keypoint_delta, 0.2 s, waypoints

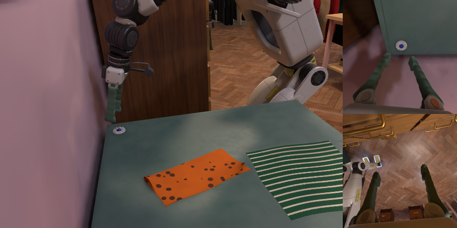R 204 452 1859, 2 100 1, -13 0 99, 124. L -221 384 806, -27 96 2, -8 0 -100, 57. Camera 1337, -4 45 89, 100 8 0

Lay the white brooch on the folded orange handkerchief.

R500500500 L502515497500500501500500500
